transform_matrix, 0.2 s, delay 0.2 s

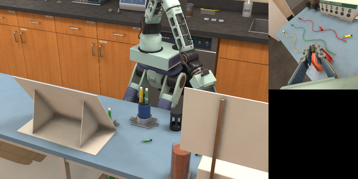R 363 599 918, 26 73 -63, 92 -38 -6, 12. Camera 1574 1042 1691, -70 -53 -48, -60 80 -1
matrix: 0.284 0.923 0.258 0.363 0.563 -0.379 0.734 0.599 0.776 -0.063 -0.628 0.918; gripper: 0.012

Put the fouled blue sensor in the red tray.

matrix: 0.144 0.965 0.220 0.362 0.518 -0.263 0.814 0.599 0.843 -0.003 -0.537 0.868; gripper: 0.000
